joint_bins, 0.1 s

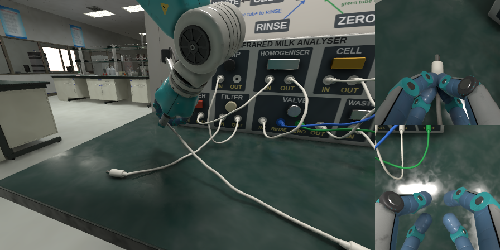R joints 79 102 -57 131 -96 69 9, 449 -368 227, 57 0 -82, -57 -71 -40, 22, tips 0 -18 123, 18 0 123, 0 18 123, -18 0 123. L joints 120 31 -120 111 -102 83 106, 484 193 91, 48 56 -68, 85 -10 52, 2, tips 0 6 124, 6 0 124, 0 -10 124, -10 0 124. Torso joints 344. Base. Head 19 19. Camera 166 30 196, 89 31 -33, 32 -95 0

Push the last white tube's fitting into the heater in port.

128 128 128 128 128 128 128 46 128 128 128 128 128 128 128 128 128 128 128 128 128 132 125 132 116 122 123 0 128 128 128 128 128 128 128 128 128 128 128 128 128 128 128 128 128 128
